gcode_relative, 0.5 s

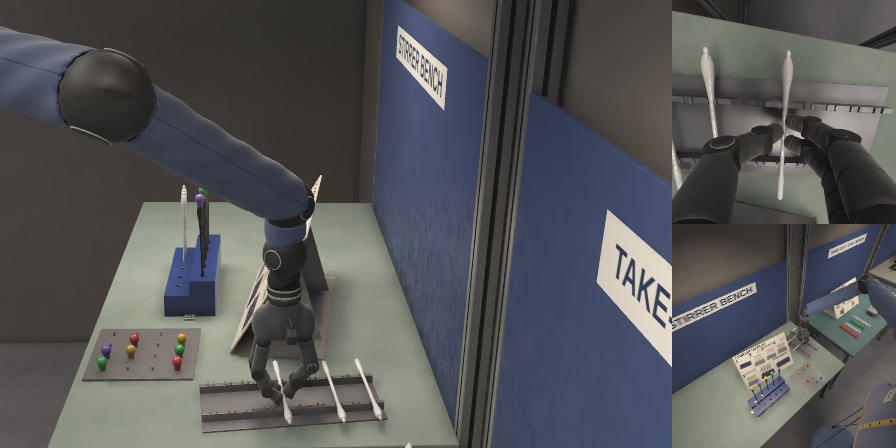R 717 -507 41, 0 0 -100, -98 20 0, 0, tips 0 -12 176, 15 10 178, -15 11 177. Base. Camera 268 -1819 866, 36 87 -34, 93 -37 3

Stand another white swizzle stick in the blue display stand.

G91 G1 X-23.4 Y35.4 Z73.3 A10.1 B-4.1 C-26.5 S0.0
M100 (thumb) 0.0 -1.0 0.3
